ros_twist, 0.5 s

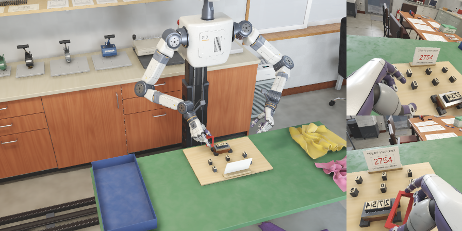R 520 -156 82, 26 60 -75, 92 -40 0, 53, tips 15 1 125, 15 93 126, 7 44 63, -10 42 56, -22 41 52. L 560 94 128, 0 -77 -64, -100 0 0, 28, tips 15 -17 124, 15 -76 126, 6 -43 74, -10 -40 66, -22 -39 59. Base. Camera 1942 -804 1260, -80 25 -55, 30 95 -1

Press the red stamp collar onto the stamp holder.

right_twist: {linear: {x: 0.022, y: 0.055, z: 0.028}, angular: {x: -0.01, y: 0.00, z: -1.05}}
right_gripper: {position: 0.038}
right_thumb: {thumb_x: 0.000, thumb_y: -0.009, thumb_z: 0.002}
right_index: {index_x: 0.000, index_y: 0.009, index_z: 0.002}
right_middle: {middle_x: 0.000, middle_y: 0.000, middle_z: 0.000}
right_ring: {ring_x: 0.000, ring_y: 0.002, ring_z: -0.001}
right_little: {little_x: 0.000, little_y: 0.000, little_z: 0.000}
left_twist: {linear: {x: 0.000, y: 0.000, z: 0.000}, angular: {x: 0.00, y: 0.00, z: 0.00}}
left_gripper: {position: 0.028}
left_thumb: {thumb_x: 0.000, thumb_y: 0.000, thumb_z: 0.000}
left_index: {index_x: 0.000, index_y: 0.000, index_z: 0.000}
left_middle: {middle_x: 0.000, middle_y: 0.000, middle_z: 0.000}
left_ring: {ring_x: 0.000, ring_y: 0.000, ring_z: 0.000}
left_little: {little_x: 0.000, little_y: 0.000, little_z: 0.000}
cmd_vel: {linear: {x: 0.000, y: 0.000}, angular: {z: 0.000}}
